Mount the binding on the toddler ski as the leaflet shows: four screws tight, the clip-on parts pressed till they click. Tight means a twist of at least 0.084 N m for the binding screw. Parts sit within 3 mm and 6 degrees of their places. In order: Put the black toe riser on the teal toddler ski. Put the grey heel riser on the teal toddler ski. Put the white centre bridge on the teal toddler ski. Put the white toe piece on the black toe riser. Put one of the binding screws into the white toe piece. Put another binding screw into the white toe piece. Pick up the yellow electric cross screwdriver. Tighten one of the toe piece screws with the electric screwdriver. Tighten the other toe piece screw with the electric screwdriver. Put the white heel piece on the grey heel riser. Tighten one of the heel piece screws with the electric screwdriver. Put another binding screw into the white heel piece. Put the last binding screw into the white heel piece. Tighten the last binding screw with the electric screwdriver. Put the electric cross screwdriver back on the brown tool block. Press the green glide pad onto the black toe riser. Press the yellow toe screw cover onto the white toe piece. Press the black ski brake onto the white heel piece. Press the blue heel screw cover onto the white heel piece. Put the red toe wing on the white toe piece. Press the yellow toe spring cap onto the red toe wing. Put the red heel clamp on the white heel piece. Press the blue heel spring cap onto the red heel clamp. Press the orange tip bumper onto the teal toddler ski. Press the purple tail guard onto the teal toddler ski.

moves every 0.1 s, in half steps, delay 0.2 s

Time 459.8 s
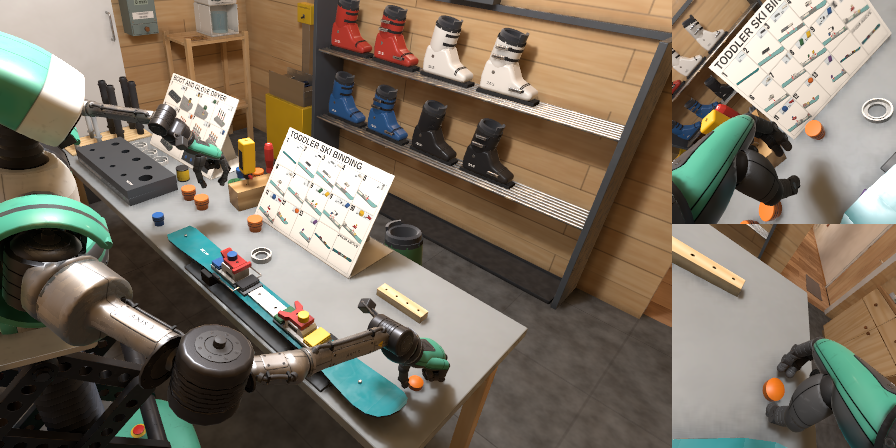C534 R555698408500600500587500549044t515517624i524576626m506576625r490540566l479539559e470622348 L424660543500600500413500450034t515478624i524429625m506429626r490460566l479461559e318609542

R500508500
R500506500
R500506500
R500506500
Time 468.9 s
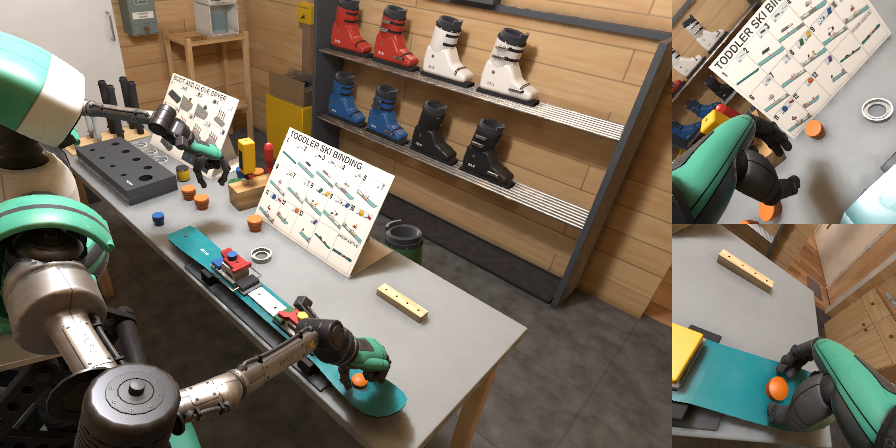C534 R525691401500600500587500549041t515519624i524574626m506575625r490541562l479540556e454615326 L424660543500600500413500450034t515478624i524429625m506429626r490460566l479461559e318609542

R500478500l500500501
R500486500
hold
hold
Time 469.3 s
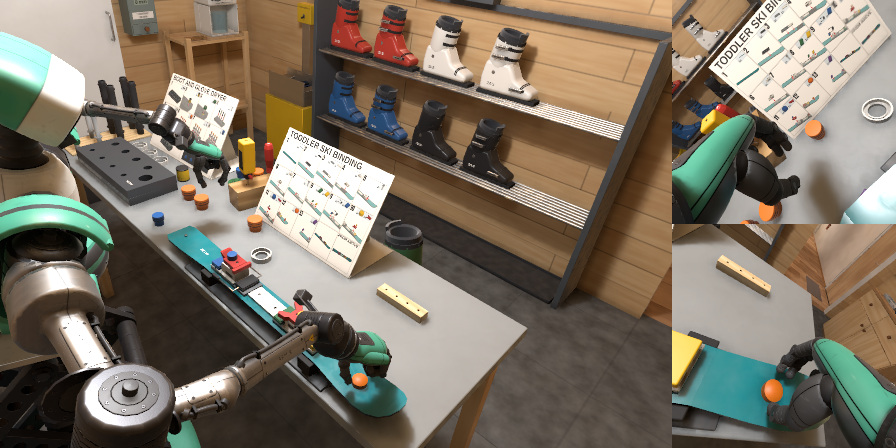C534 R525687401500600500587500549041t515519624i524574626m506575625r490540566l478539559e453614325 L424660543500600500413500450034t515478624i524429625m506429626r490460566l479461559e318609542

hold
Lt500501500i500498501m500501499
Lt500508501i499489502m499509495
Lt500520502i496478502m499520479
Lt500528500i494474499m500525461
Lt500526497i494478496m500517461
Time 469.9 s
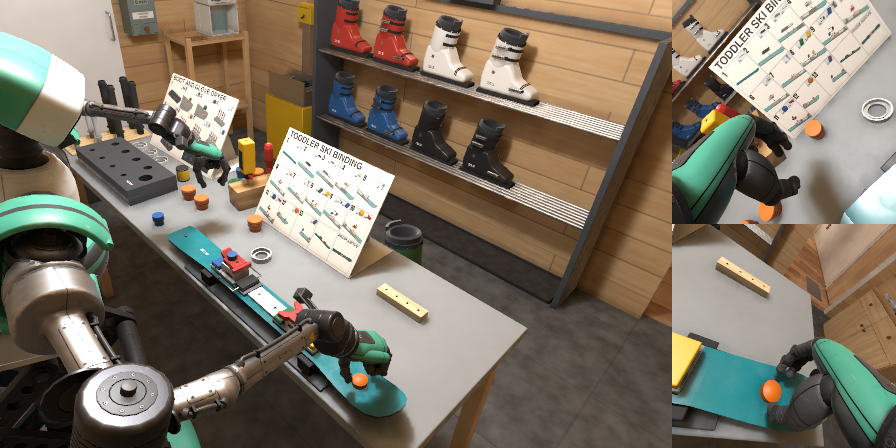C534 R525686401500600500587500549041t515519624i524574626m506575625r490541566l479539559e453614325 L424660543500600500413500450036t515480625i523425626m506432624r490460566l479461559e318609542

Li495487496
Lm501502491
Lm501500495
Lm500499495
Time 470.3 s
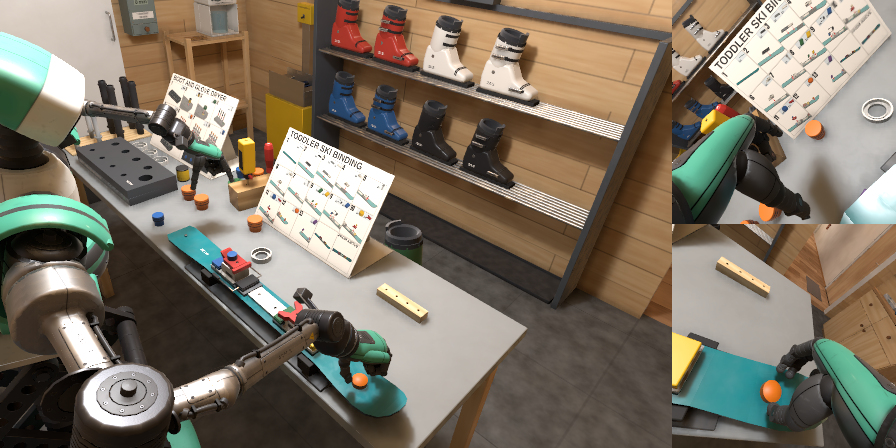C534 R525686401500600500587500549041t515519624i524574626m506575625r490541566l479539559e453614325 L424660543500600500413500450069t515510624i516396624m506457580r490460566l479461559e318609542

hold
Lm500500499
hold
hold
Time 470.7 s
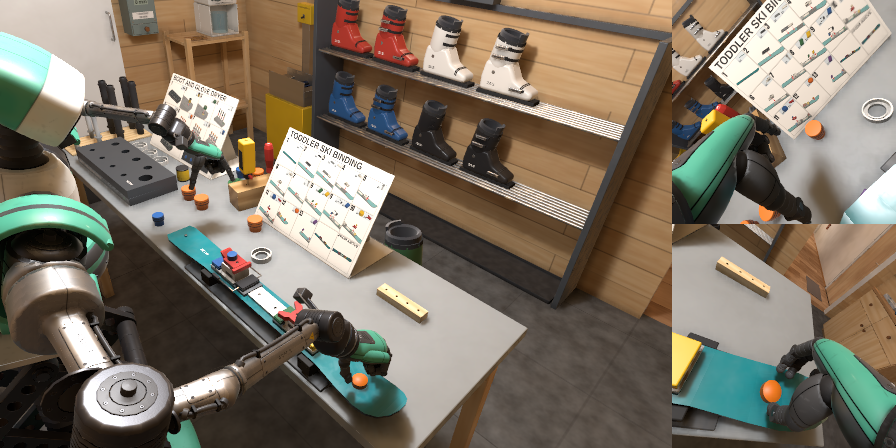C534 R525686401500600500587500549041t515519624i524574626m506575625r490541566l479539559e453614325 L424660543500600500413500450072t515512623i515394624m506456575r490460566l479461559e318609542

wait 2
R498480501 L499492498499504498500t500498501i500502501
R492460503 L499488498496512498500i500503501
R471442511 L495500496491522496500i500502501
R447434522 L494520494488530496500t500498500
R429434531500498500500 L492530495485534495500t500497501i500504501
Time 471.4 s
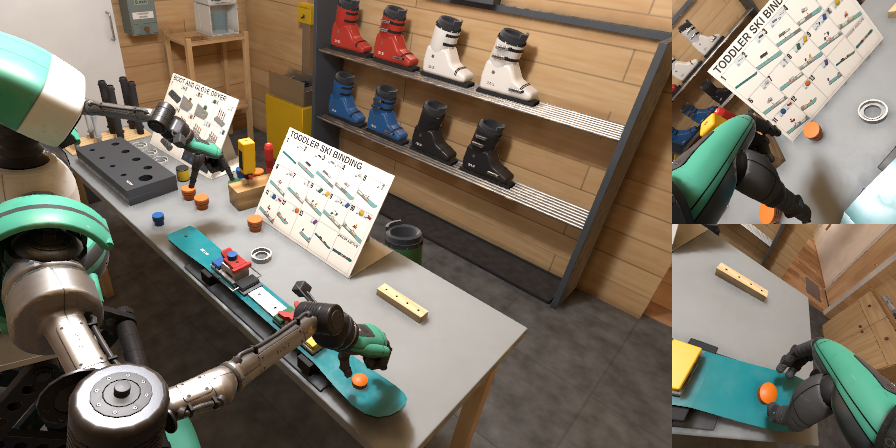C534 R524681402500600500587500549041t515519624i524574626m506575625r490541566l479539559e452613324 L424659542501600498411500455069t515511624i515397624m506456575r490460566l479461559e317609542

R421438536 L494532494484534494500t500496501i500504501
R421446536 L495532496484534494500t500493502i500506502m500500499
R428450532 L496534493483536496500t500498500i500502500m500500499
R444462524499498503500 L497534492485536498500t500498501i500503501
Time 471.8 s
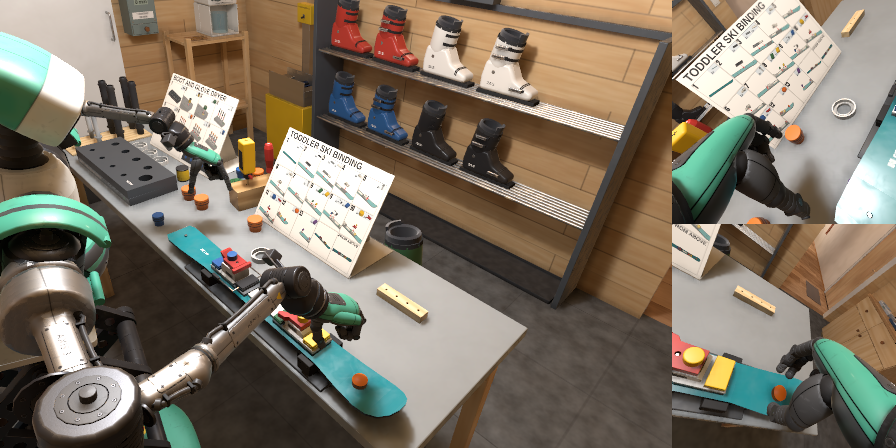C534 R510668408501600501587499550041t515519624i524574626m506575625r490541566l479539559e448610321 L422665540503599486402500478064t515507625i515400625m506456575r490460566l479461559e314608540

R463474516 L496534493486536500500t500494501i500508501m500500498r500500498l500500498
R482486509 L497534492484536501500t500498499i500502499m500500501r500500501l500500501
L497532492482536502500t500499500i500499500m500500501r501500500l500500501
L497534492483536504500t500494501i500505501m500500499r500500498l500500499
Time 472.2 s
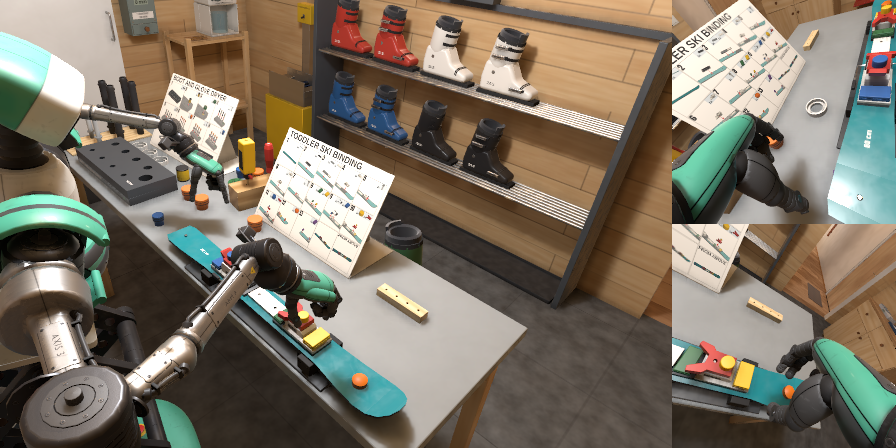C534 R499660413500600500586500550041t515519624i524574626m506575625r490541566l479539559e447609320 L421672538499597475400500504054t515501626i515407627m506456573r490460565l479461558e316610541

L497534492485536502500t500499499i500502499m500500501r499500500l501500500
L498534489486536504500t500500499i500499499m500500501r499500501l500500501
L498534489485536507500i500496498l500500501
L499534491485536507500t500498499i500502499
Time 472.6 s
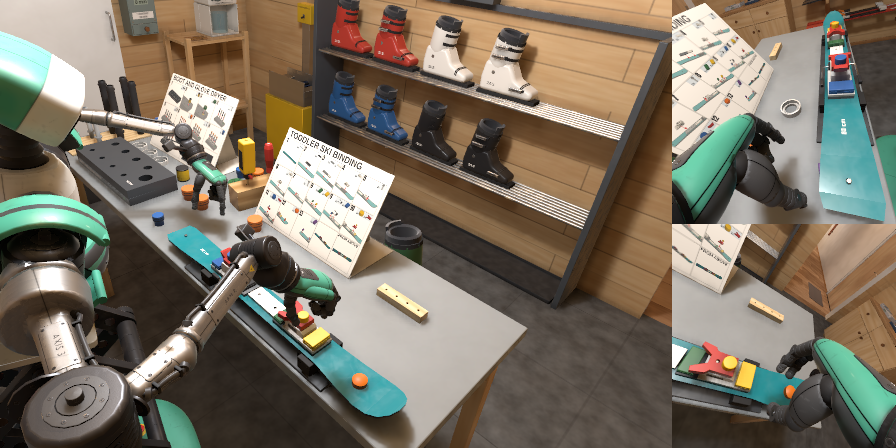C534 R499660413500600500586500550041t515519624i524574626m506575625r490541566l479539559e447609320 L421679536490593465405501530050t515498625i515410626m506457574r490460565l479461559e324614545

L499532491485536507500t500496500
L498532489486534509500t500496500i500505500e562524508
L499530491489532509500t500495500i500505500m500500499
L500530496493522507500t500489500i500511500m500500497r500500498l500500498
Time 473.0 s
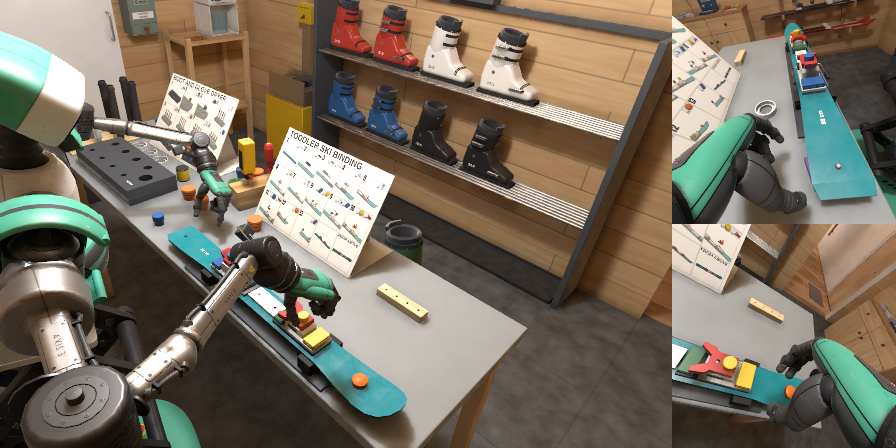C534 R499660413500600500586500550041t515519624i524574626m506575625r490541566l479539559e447609320 L420686534475588460416501554049t515497624i515410625m506456575r490460566l479461560e335620547

L498532497496514505500t500499500i500502500m499500500r501500500l501500500
L498522497t500502500i500497500m500500501
Lr500500501l500500501
hold
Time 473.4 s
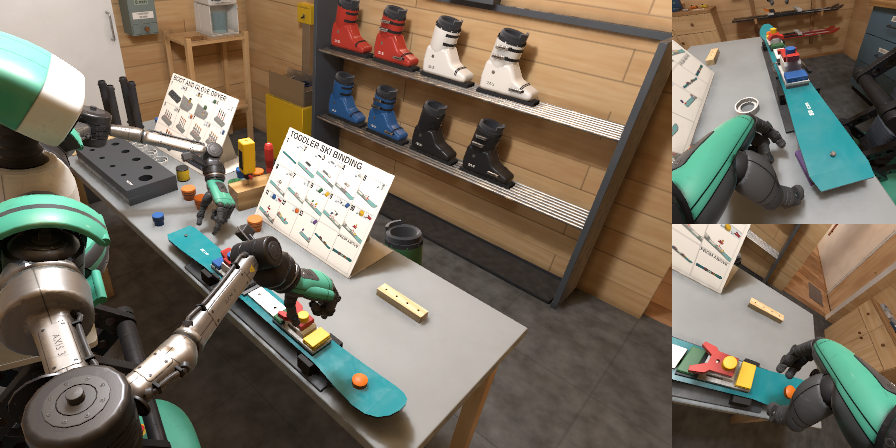C534 R499660413500600500586500550041t515519624i524574626m506575625r490541566l479539559e447609320 L419692533465585460424500565039t515491625i515417625m506457573r490460565l479461559e345625548

hold
hold
L501502497496500505500
L501504494491500508500
L498506494491500508500
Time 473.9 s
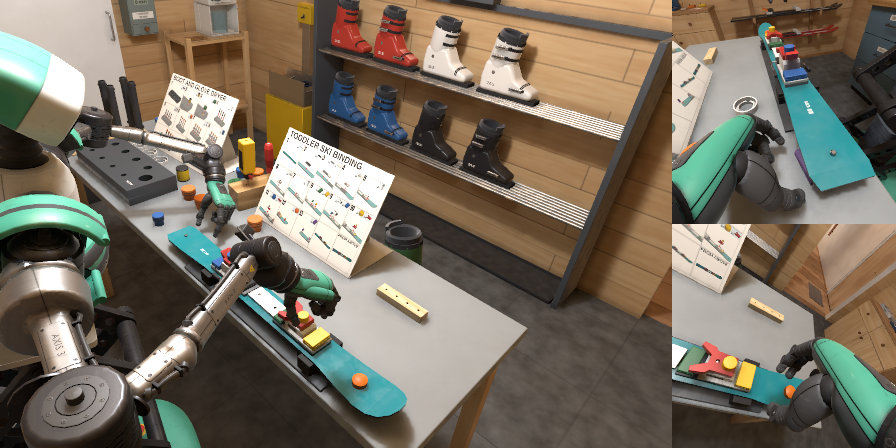C534 R499660413500600500586500550041t515519624i524574626m506575625r490541566l479539559e447609320 L419692533465585460424500565044t515494624i515413625m506456574r490460566l478461560e346625548

L497508495493500507500
L494510494493500507500
L495510496493500507500
L495510496494500506500
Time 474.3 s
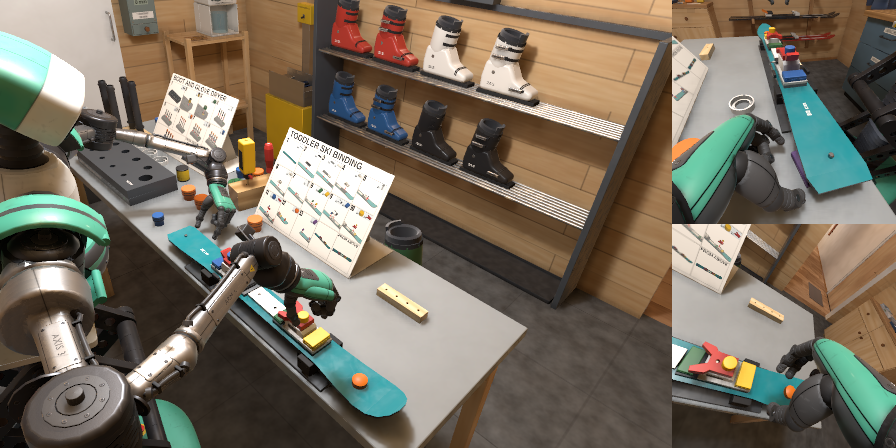C534 R499660413500600500586500550041t515519624i524574626m506575625r490541566l479539559e447609320 L419694532460580455424500565044t515494624i515413625m506456574r490460566l478461560e348627547

L495510496494500506500
L494510494493500504500
L494508494495500503500
L494508494495500503500
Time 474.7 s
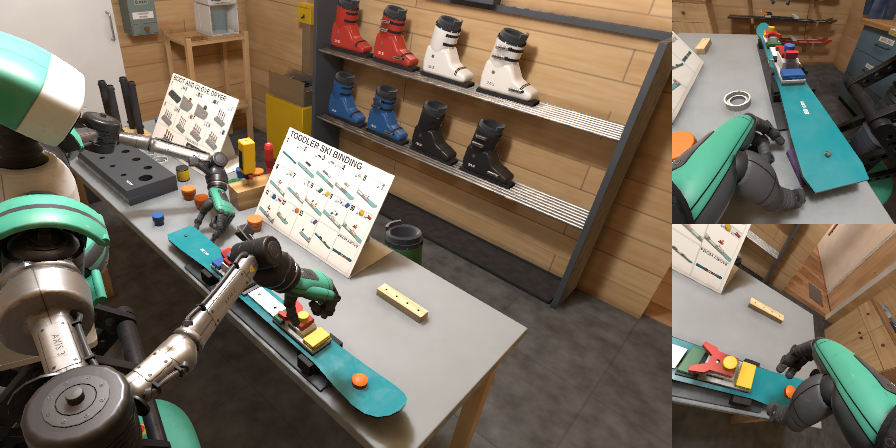C534 R499660413500600500586500550041t515519624i524574626m506575625r490541566l479539559e447609320 L418696531457576451424500565044t515494624i515413625m506456574r490460566l478461560e350629547

L494508494498500504500
L494508494498500504500
L494506494
L494506494
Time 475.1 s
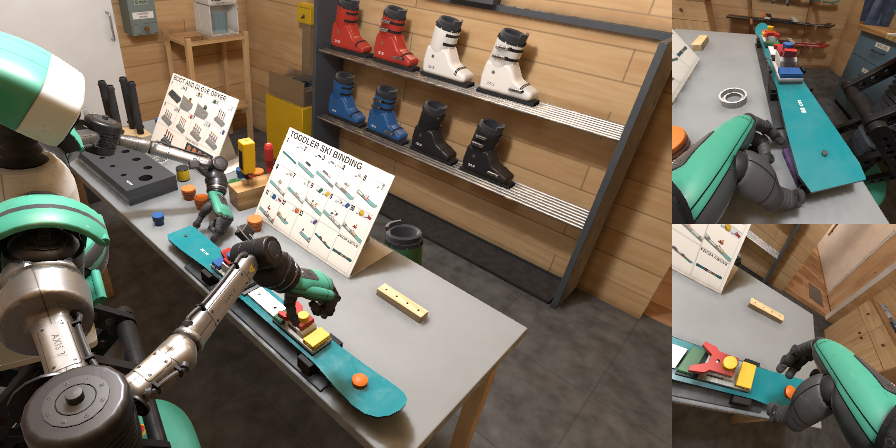C534 R499660413500600500586500550041t515519624i524574626m506575625r490541566l479539559e447609320 L416698530455573449424500565044t515494624i515413625m506456574r490460566l478461560e351630546

L495506496
hold
L499500498
hold
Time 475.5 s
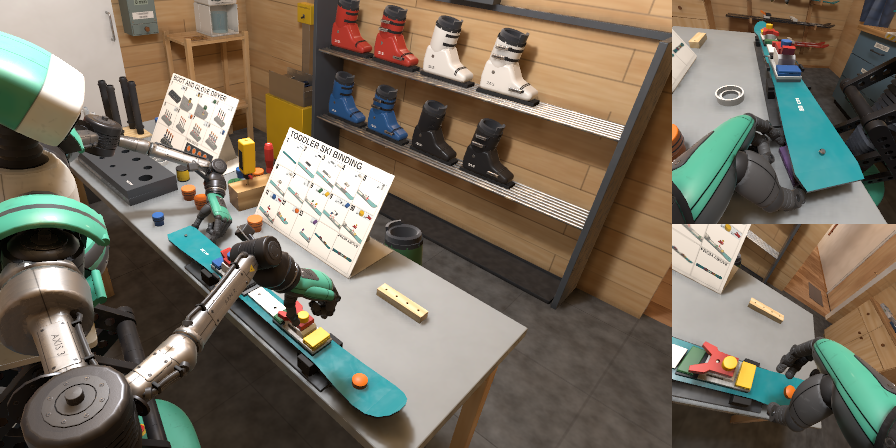C534 R499660413500600500586500550041t515519624i524574626m506575625r490541566l479539559e447609320 L415699529455573448424500565044t515494624i515413625m506456574r490460566l478461560e351631546

hold
L497500499
L496500498t500497500i500504500
Lt500492500i500509500
Lt500488500i500513500
Lt500489500i500506500
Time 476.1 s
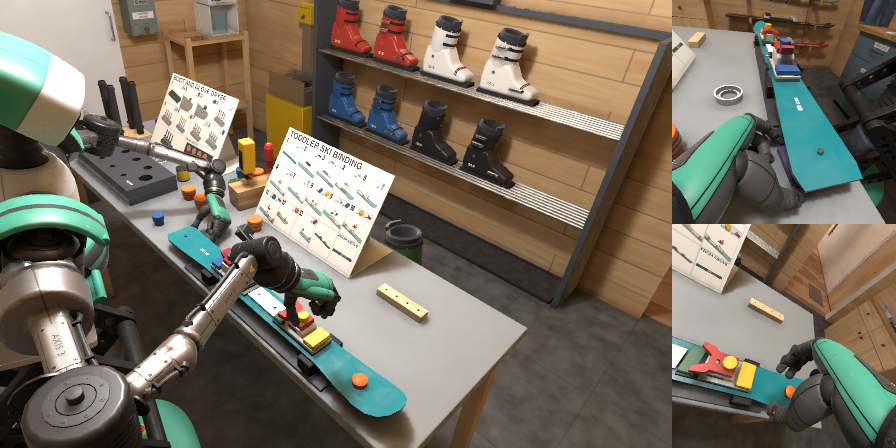C534 R499660413500600500586500550041t515519624i524574626m506575625r490541566l479539559e447609320 L415699528455573448424500565042t515493624i515415625m506456574r490460566l478461560e350631546

Lt500499500i500502500
Lt500495499i500508499m500500498r500500498l501500498
Lt500490499i501514499m500500497r500500497
Lt500487498i501515498m500500497r500500497l501499497
Lt501484498i501516498m500500497r500500497
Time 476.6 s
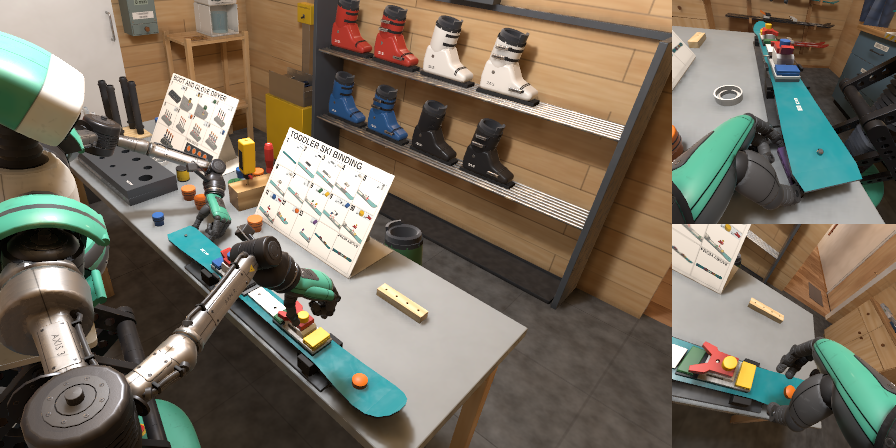C534 R499660413500600500586500550041t515519624i524574626m506575625r490541566l479539559e447609320 L415699528455573448424500565035t515488625i515420625m506456574r490460566l478461559e350631546

L501500502m500500497r500500497l501500497
L507500507m500500497r500500497l500500498
L513498513502500499500m500500497r500500497l500500498
L512498511504500495500m500500497r500499497l500500498
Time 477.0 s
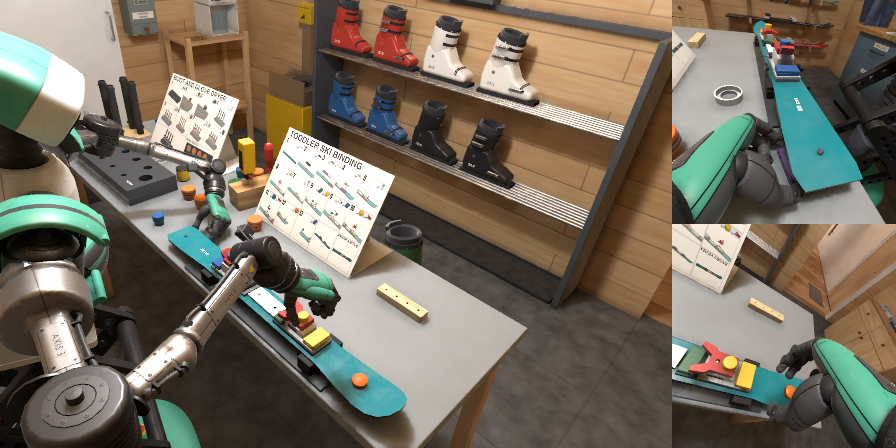C534 R499660413500600500586500550041t515519624i524574626m506575625r490541566l479539559e447609320 L415699528455573448424500565034t515487624i515422625m506456569r490460561l479460555e350631546

L510498508507500493500
L506498506509500492500m500500497r500499498l500499498
L505498504509500492500
L505498504507500493500
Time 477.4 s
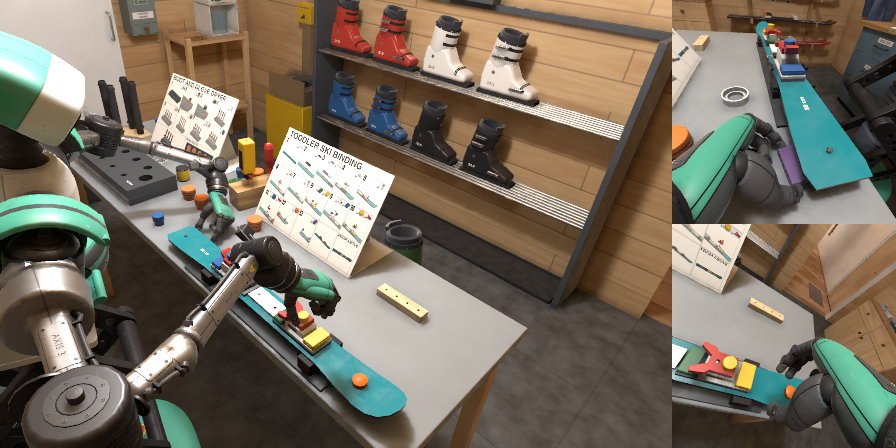C534 R499660413500600500586500550041t515519624i524574626m506575625r490541566l479539559e447609320 L418699531457576451424500566034t515487624i515422625m506456566r490459558l479460553e351631546

L506498506508500495500m500499498r500499499l500499499
L504498507508500495500
L503498505507500493500
L505498504509500492500r499499499
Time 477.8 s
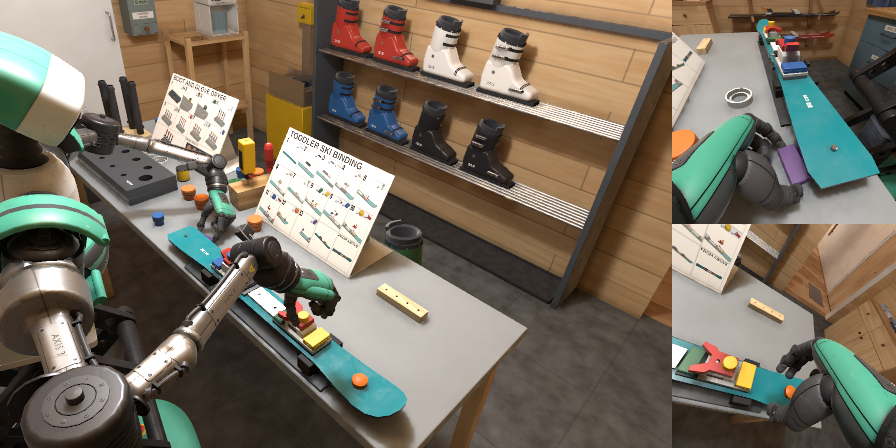C534 R499660413500600500586500550041t515519624i524574626m506575625r490541566l479539559e447609320 L419699532461581456424500565034t515487624i515422625m506456563r490458557l478459552e350629547

L506498506509500492500
L506498506509500492500
L507498507509500492500
L506498506509500492500
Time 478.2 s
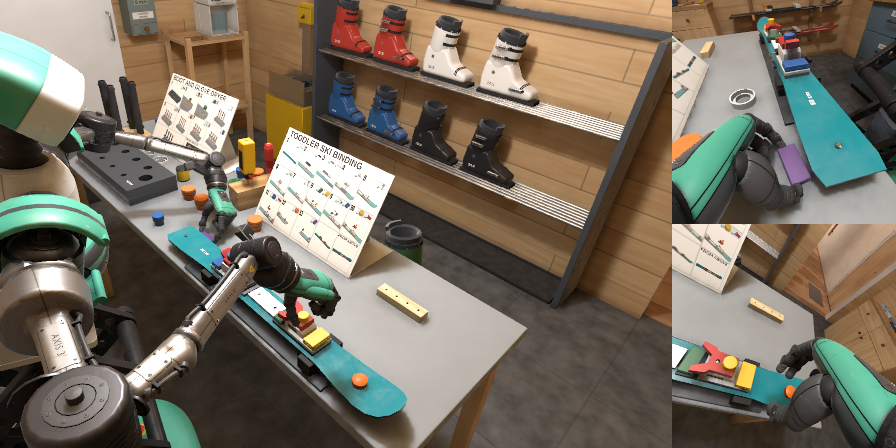C534 R499660413500600500586500550041t515519624i524574626m506575625r490541566l479539559e447609320 L420698533466585461424500566034t515487624i515422625m506455562r490458556l478458551e348628547

L506498506511500491500
L506498506511500491500
L506498506509500492500
L506498506509500492500
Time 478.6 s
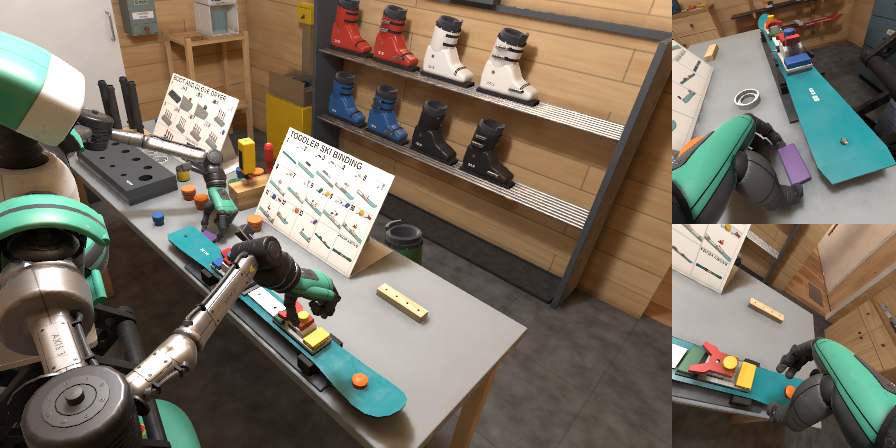C534 R499660413500600500586500550041t515519624i524574626m506575625r490541566l479539559e447609320 L422698535471590467424500566034t515487624i515422625m506455562r490458556l478458551e346627547

L504500507509500492500e492488503
L504500507509500492500
L506498506509500492500
L506498506509500492500
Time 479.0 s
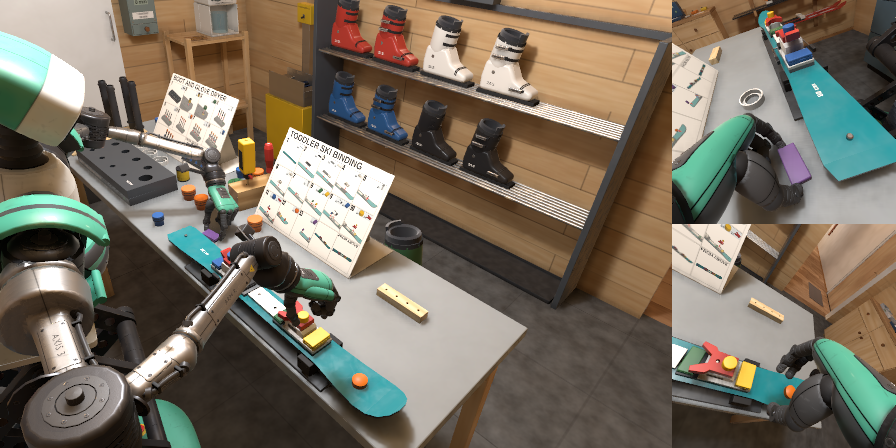C534 R499660413500600500586500550041t515519624i524574626m506575625r490541566l479539559e447609320 L423698536476593473424500565034t515487624i515422625m506455562r490458556l478458551e344625547

L506498506509500492500
L505500504507500493500
L503500505507500496500
L501500502
